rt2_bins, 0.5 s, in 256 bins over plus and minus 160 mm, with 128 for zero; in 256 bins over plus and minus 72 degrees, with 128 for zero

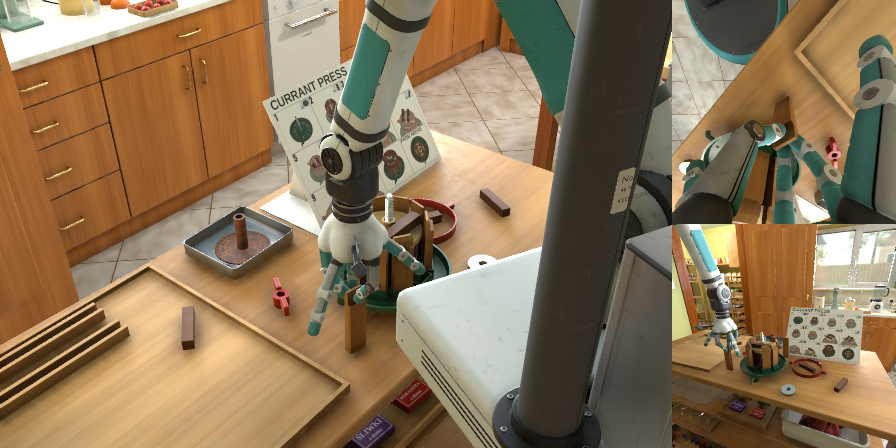R 436 143 119, 0 0 -100, 96 28 0, 5, tips 0 -10 147, 108 -35 133, 6 9 147, -6 8 147, -108 -35 133. Base. Camera -372 504 847, 77 -32 -56, -40 -92 -3

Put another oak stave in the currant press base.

0 116 94 173 128 128 133 255 128 128 128 121 130 133 127 127 127 128 127 127 134 130 133 128 128 128
